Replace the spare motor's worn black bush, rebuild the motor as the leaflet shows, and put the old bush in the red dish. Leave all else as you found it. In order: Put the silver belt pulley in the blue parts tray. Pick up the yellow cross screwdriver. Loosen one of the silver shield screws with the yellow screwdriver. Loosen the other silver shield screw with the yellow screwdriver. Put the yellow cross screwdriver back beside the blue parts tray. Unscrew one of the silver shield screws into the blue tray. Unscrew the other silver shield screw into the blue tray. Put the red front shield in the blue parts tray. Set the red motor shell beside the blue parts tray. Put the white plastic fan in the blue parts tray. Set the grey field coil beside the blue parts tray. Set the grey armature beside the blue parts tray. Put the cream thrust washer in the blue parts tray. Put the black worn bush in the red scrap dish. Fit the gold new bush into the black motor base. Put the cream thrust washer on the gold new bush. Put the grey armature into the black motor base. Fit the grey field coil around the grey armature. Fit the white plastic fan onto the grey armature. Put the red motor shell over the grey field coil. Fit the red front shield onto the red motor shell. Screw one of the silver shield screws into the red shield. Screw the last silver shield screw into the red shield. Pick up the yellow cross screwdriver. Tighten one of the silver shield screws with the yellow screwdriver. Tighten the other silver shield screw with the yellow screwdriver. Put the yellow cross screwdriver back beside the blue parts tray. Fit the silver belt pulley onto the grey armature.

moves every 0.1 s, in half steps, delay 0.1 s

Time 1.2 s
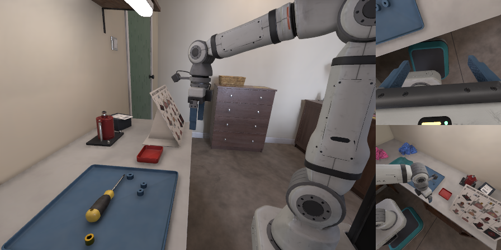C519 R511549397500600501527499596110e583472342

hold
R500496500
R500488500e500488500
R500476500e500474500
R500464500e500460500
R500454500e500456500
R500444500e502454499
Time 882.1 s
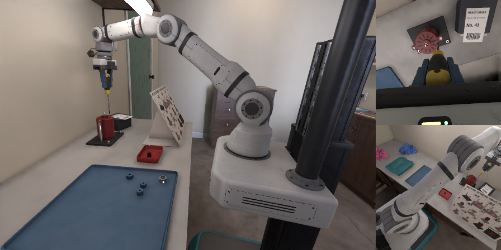C519 R402531470501600501522499598031e484468429

R508498490500464500500
R508496490500464500500
R508496490500464500500
R508498490500462500500
R510498488500462500500
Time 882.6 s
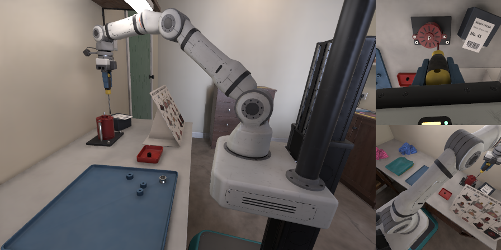C519 R404530468500600501489499599031e486465427

R510498490498462500500
R508498488500464500500
R508498490500464500500
R508496488500462500500
R510496488500462500500
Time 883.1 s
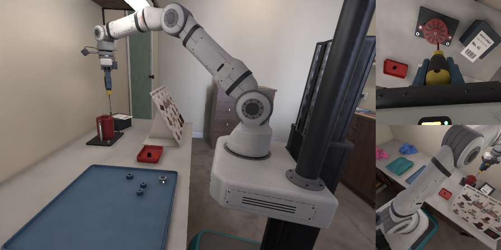C519 R406530466500600501458499591031e489461426

R508498488500464500500
R508498490500464500500
R508498490500462500500
R508498490500462500500
R508496488500464500500
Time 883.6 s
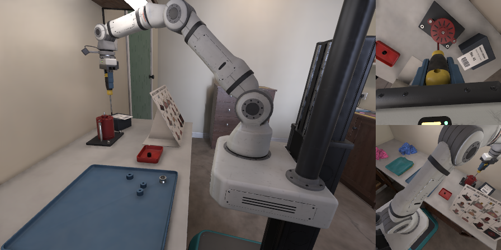C519 R407530463500600501430499572031e491458424

R508496490500464500500
R509498492498462500500
R509498492498462500500
R507498491500464500500
R508498488500464500500
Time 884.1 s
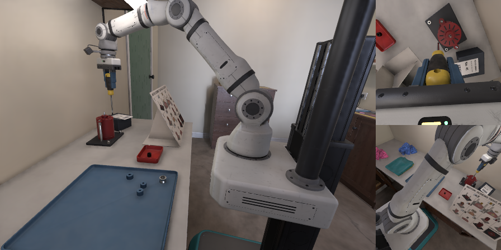C519 R409529461499600500411500545031e493456423

R510500486500462500500
R508498488500462500500
R508498488500464500500
R509500484500466500500
R513506471502472500500
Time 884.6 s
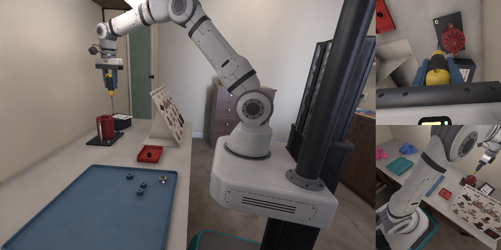C519 R411529458500600500401500515031e495453421

R519514448506484499500
R524520427508494499500
R528522414510498500500
R527522410510500500500
R525520410510500498500
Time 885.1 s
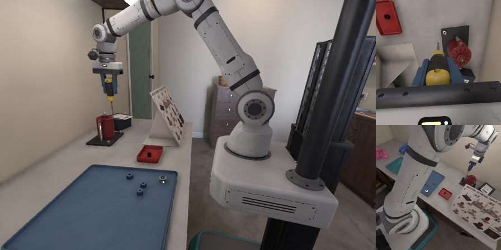C519 R417534440499600507400499507031e501446410

R529518410510500498500
R530518414508500499500
R532520415508500499500
R530524414512500498500
R529528412516500499500
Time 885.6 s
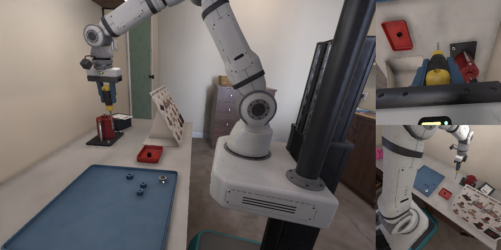C519 R424540418501599516400500507031e507441399

R526526414522500498500
R523524421526500498500
R521526421530500497500
R525530421530500497500
R528530418530500499500
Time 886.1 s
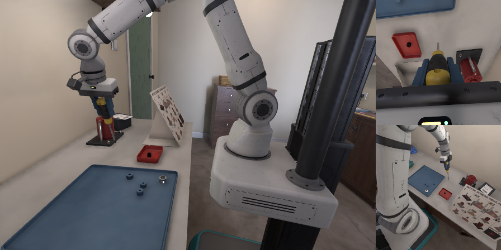C519 R430547397502592539400500507031e506442386

R529530420530500499500
R525532421530500497500
R527534422530500497500
R525538423532500497500
R527540424532500498500
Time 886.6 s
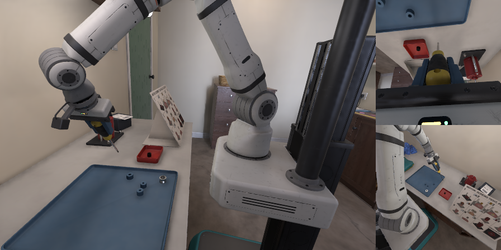C519 R437555377504578562400499506031e500449368

R526542427532500497500
R525538431530500497500
R523540435530500497500
R522540439528500499500
R519542448526500499500
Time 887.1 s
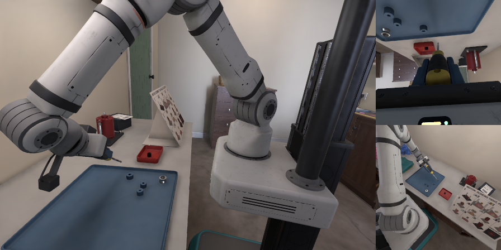C519 R444565360505559581400500506031e493464349

R515540459520500499500
R512542474512500498500
R508540488
R504532499
R502522502
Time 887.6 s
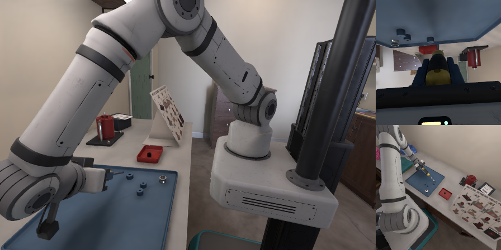C519 R446575354505550586400500506031e490475340

hold
hold
hold
R500500500500500500509
R498504498
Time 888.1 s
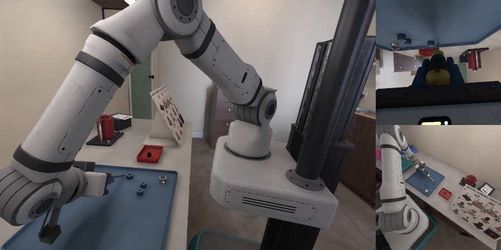C519 R446576354505551586400500506031e490476340

R498508498
R498510498
R499510496
R499510496
R501512496
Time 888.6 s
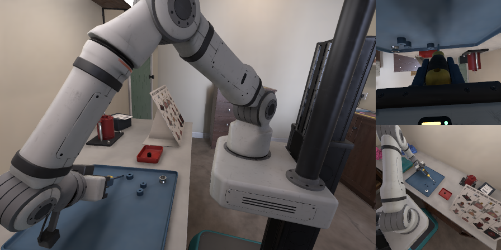C519 R446579353505550586400500506032e489478339

R501512496
R501510494
R499510494
R501510496
R501512496
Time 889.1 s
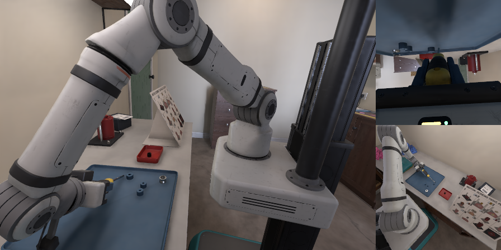C519 R446582352505550586400500506032e488481338

R501510496
R501510494
R501510494
R499510494
R499510496
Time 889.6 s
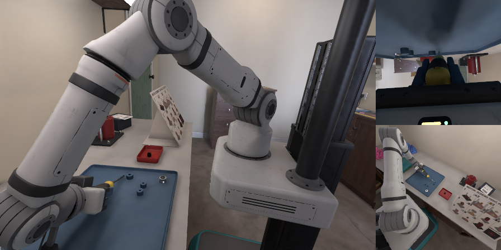C519 R446584350505550586400500506032e488483336

R499510496
R499512496
R499512496
R500512498
R500512498
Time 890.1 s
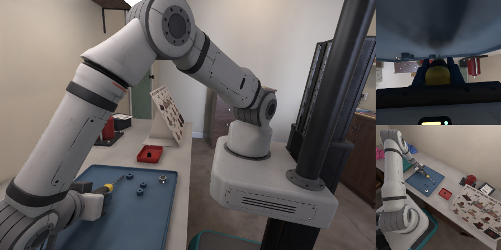C519 R446587350505550586400500506032e487486335

R500512498
R499512496
R499512496
R500512498
R500510498
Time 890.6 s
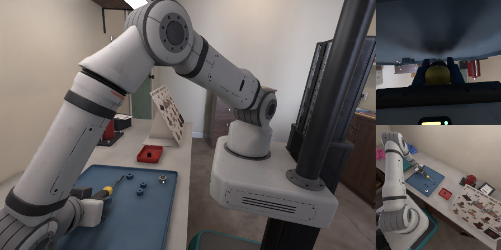C519 R446591349505550586400500506032e486488334

R502510498
hold
hold
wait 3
R500502500
R500504500
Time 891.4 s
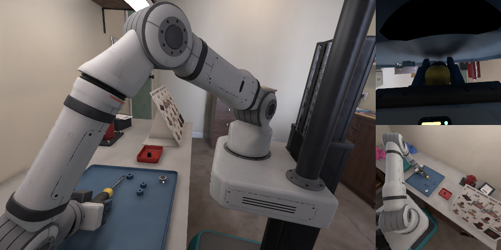C519 R446592348505550586400500506032e486489334

hold
hold
R500500500
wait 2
R500500500500500500514
R500500500500500500507
hold
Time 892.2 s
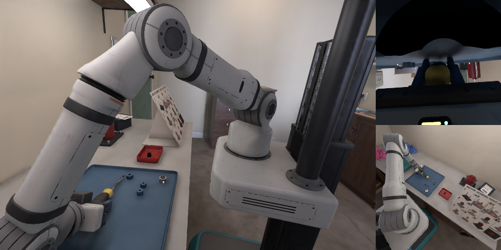C519 R446593348505550586400500506036e486490333

hold
hold
hold
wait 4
R500490500500500500506
R500480500
